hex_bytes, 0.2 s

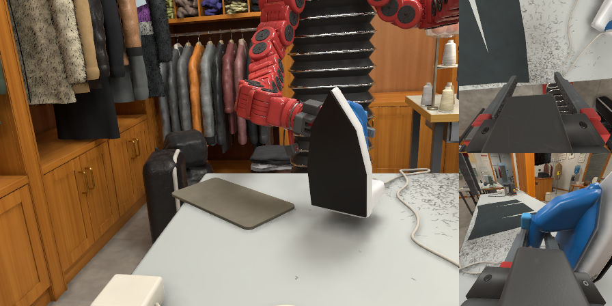R 252 210 773, 77 19 -60, -63 11 -77, 35. L 516 151 827, 0 100 0, -98 0 20, 80. Camera 1179, -2 28 96, 100 7 0

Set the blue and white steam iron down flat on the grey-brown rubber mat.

800800800800800800B11800800800800800800000
